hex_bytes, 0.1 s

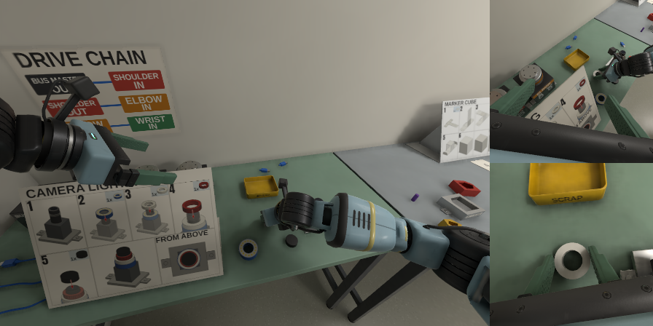R 93 521 386, -16 83 53, 95 -1 30, 54. L -181 211 287, 49 63 61, 69 14 -71, 110. Base. Camera 547, 0 60 80, 100 0 0

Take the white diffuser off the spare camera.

7ED7FF81A8078027F35F9800800800800800800000800800800
